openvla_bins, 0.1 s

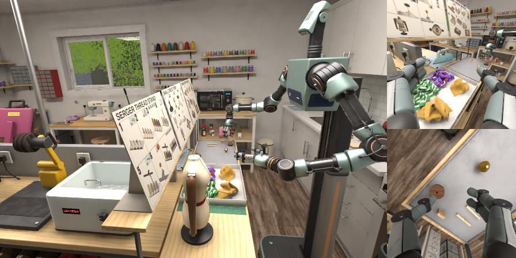R 301 60 1766, 1 98 19, -74 13 -66, 59, tips 0 -38 145, 12 37 146, -12 38 146. L 264 116 1058, -53 -23 82, 85 -18 49, 99, tips 0 59 146, 12 -58 147, -12 -58 147. Base. Camera 692, -4 -96 -29

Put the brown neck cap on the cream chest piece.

134 131 140 135 122 125 121 128 128 128 128 128 128 128 128 128 128 128 128 128 128 128 201 128 128 128 128 128 128 128 128 128 128 128 128
